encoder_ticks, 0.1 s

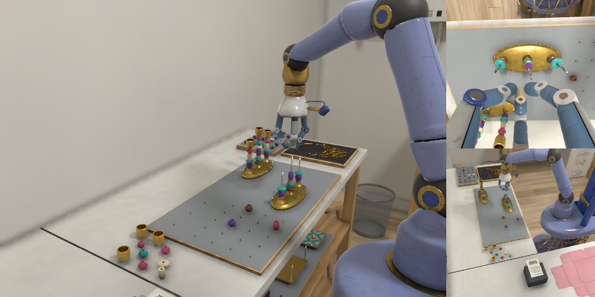R joints 27 20 -5 94 2 66 -90, 454 -240 991, 0 -1 -100, 53 85 -1, 12, tips 0 -14 147, 13 7 146, -12 7 147. Torso joints 480. Base. Camera 92 715 1330, 50 -80 -33, -85 -53 0
2357,2280,1991,3117,2066,2795,1019,12,0,-14,147,13,7,146,-12,7,147,480,0,0,2048

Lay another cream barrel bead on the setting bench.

2299,2255,2004,3147,2062,2789,1118,0,0,-9,144,5,4,142,-6,2,144,480,0,0,2048
